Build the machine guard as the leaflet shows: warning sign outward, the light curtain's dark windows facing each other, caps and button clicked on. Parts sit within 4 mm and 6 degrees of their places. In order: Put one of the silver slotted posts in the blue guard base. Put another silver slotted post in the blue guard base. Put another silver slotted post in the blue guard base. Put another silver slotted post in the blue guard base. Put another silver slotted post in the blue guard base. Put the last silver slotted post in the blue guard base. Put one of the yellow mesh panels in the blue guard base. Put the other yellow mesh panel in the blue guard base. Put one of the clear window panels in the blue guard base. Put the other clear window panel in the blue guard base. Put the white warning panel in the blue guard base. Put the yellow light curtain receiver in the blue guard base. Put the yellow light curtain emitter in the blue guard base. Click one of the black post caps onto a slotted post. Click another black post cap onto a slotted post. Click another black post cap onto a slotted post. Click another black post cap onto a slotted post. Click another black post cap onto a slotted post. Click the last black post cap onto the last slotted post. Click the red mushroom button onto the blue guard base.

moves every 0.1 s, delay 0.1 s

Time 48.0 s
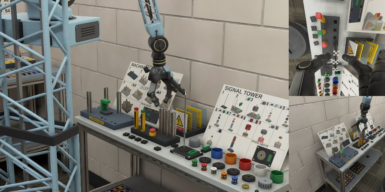C516 R521650768508600506576490564032t500471676i530624658m500526678r470624658e481473744

R500520500t500501500i500501499m500499500r500501499
R500518499500500500500t500505500m500495500
R500513500t500508500m500492500
R500507499t500510500m500496500
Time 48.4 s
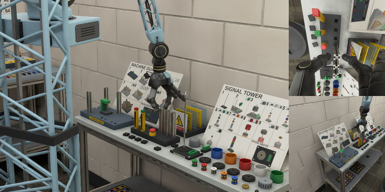C516 R521658768507600505576491565030t500472676i530623659m500525678r470623659e483480746

Rt500504500m500495500
Rt500504500m500496500
R500499500t500503499i500501499m500492498r500501499
Rt500513495i500498501m500480491r500498501
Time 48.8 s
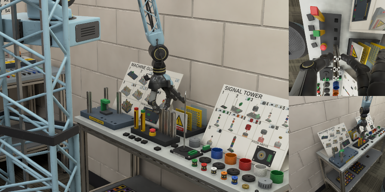C516 R521659768507600506576491564018t500479676i530623659m500520678r470623659e484481746

Rt500521490i500494505m500469484r500494505
R500499500t500519492i500492506m500473487r500492506
R500494500t500519492i500493505r500493505
R500487500t500519492i500495503m500472487r500495503
